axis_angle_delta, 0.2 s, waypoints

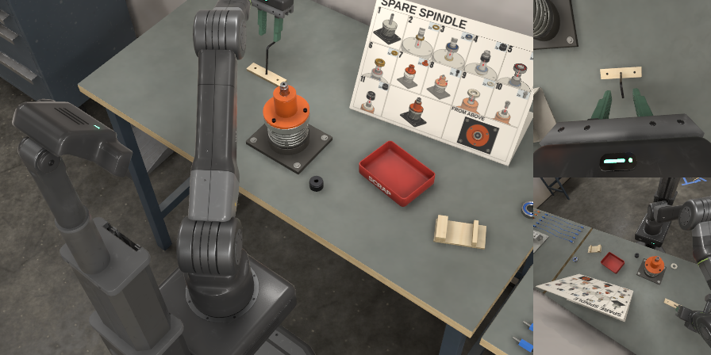R 650 331 126, -20 -1 -98, -2 100 -1, 38. Base. Camera -405 -671 1349, 43 45 -78, 64 -77 -9

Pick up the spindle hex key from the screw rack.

position: -0.4 -0.1 -1.4; rotation: -0.02 0.79 0.61 3.3; gripper: 2.0
base: 0.0 0.0 0.0
